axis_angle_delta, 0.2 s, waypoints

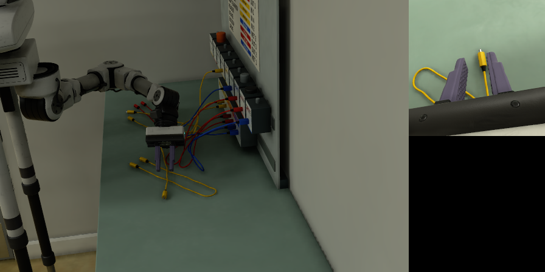R 580 -190 79, -14 -75 -64, -98 18 1, 28. Base. Camera 531 -1659 871, 10 90 -43, 99 -14 -6

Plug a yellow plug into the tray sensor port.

position: 0.0 -0.1 -1.9; rotation: -0.02 -0.31 -0.95 0.3
base: 0.0 0.0 0.0
